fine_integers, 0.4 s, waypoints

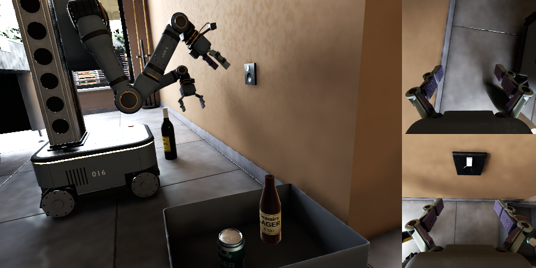R 524 -230 499, 70 0 -72, 0 -100 0, 106. L 490 125 291, 9 -49 -87, -99 -17 0, 106. Camera 145 -1145 508, 27 93 -26, 95 -30 -9
52415,-23031,49946,-29109,30,-11794,10591,49037,12478,29097,21046,-17683,5637,10600

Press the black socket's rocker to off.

done
